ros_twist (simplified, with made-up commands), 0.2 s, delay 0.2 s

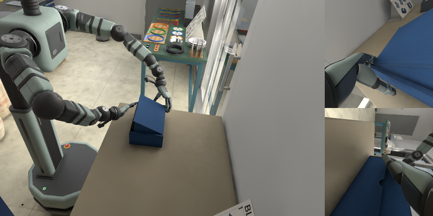R 501 -100 879, 72 9 -68, 4 98 18, 26, tips 47 87 63, 22 121 81, 3 130 84, -15 122 82. L 630 9 888, -24 -37 -90, -84 55 0, 81, tips 12 10 103, 18 -89 104, 3 -90 106, -10 -90 102. Base. Camera 633 -925 1628, 1 78 -62, 99 6 9

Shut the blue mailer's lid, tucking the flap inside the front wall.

right_twist: {linear: {x: -0.001, y: 0.002, z: -0.004}, angular: {x: 0.00, y: 0.00, z: 0.00}}
right_gripper: {position: 0.025}
right_thumb: {thumb_x: 0.000, thumb_y: 0.000, thumb_z: 0.000}
right_index: {index_x: 0.000, index_y: 0.000, index_z: 0.000}
right_middle: {middle_x: 0.000, middle_y: 0.000, middle_z: 0.000}
right_ring: {ring_x: 0.000, ring_y: 0.000, ring_z: 0.000}
left_twist: {linear: {x: 0.000, y: 0.000, z: 0.000}, angular: {x: 0.00, y: 0.00, z: 0.00}}
left_gripper: {position: 0.081}
left_thumb: {thumb_x: 0.000, thumb_y: 0.000, thumb_z: 0.000}
left_index: {index_x: 0.000, index_y: 0.000, index_z: 0.000}
left_middle: {middle_x: 0.000, middle_y: 0.000, middle_z: 0.000}
left_ring: {ring_x: 0.000, ring_y: 0.000, ring_z: 0.000}
cmd_vel: {linear: {x: 0.000, y: 0.000}, angular: {z: 0.00}}
